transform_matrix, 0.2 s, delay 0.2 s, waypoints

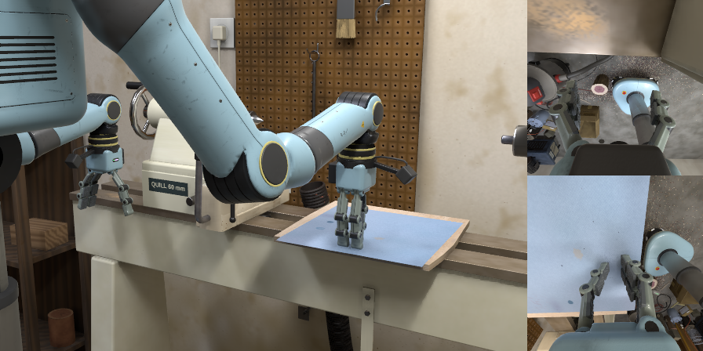R 518 -347 937, 0 0 -100, -100 0 0, 21. L 502 241 909, 0 0 -100, 0 -100 0, 104. Camera -486 -761 1297, 84 50 -22, 51 -86 0
right matrix: 0.000 -1.000 0.000 0.518 -1.000 0.000 0.004 -0.347 -0.004 0.000 -1.000 0.937; gripper: 0.021
left matrix: 1.000 0.000 0.000 0.502 0.000 -1.000 0.000 0.241 0.000 0.000 -1.000 0.909; gripper: 0.104

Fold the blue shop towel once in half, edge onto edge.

right matrix: 0.007 -1.000 -0.007 0.522 -1.000 -0.007 0.009 -0.346 -0.009 0.007 -1.000 0.943; gripper: 0.025
left matrix: 1.000 0.000 0.000 0.502 0.000 -1.000 0.000 0.241 0.000 0.000 -1.000 0.910
